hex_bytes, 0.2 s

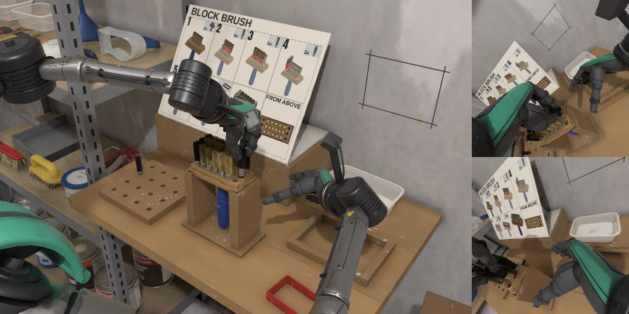R 86 545 756, -79 47 39, 52 17 84, 96, tips 15 -12 123, 21 106 124, 4 106 125, -12 107 122, -28 104 102. L 4 459 758, -1 98 19, -62 14 -77, 4, tips 15 -37 124, 25 -58 126, 6 -55 125, -10 -43 56, -22 -42 51. Base. Camera 692, -1 53 85, 100 1 0

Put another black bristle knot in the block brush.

8008008008008008000008008008008008008008008008008008008008008008007EA7FC82E800800800FFF800800800800800800800800800800800800800800800800800800
